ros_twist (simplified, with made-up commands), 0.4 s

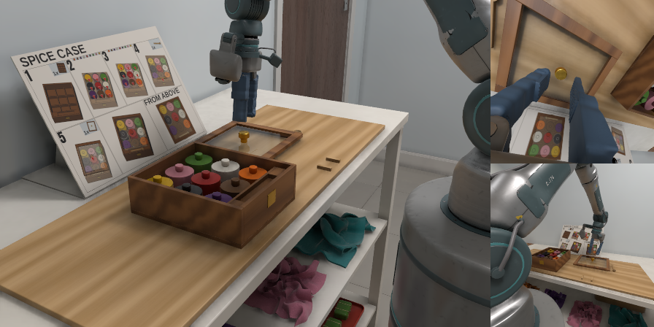R 605 11 895, -7 16 -98, -37 91 18, 38. Base. Camera -175 806 1270, 63 -66 -41, -72 -69 0

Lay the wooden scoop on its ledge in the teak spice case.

twist: {linear: {x: 0.001, y: -0.004, z: -0.021}, angular: {x: 0.00, y: 0.01, z: -0.26}}
gripper: {position: 0.038}
cmd_vel: {linear: {x: 0.000, y: 0.000}, angular: {z: 0.000}}
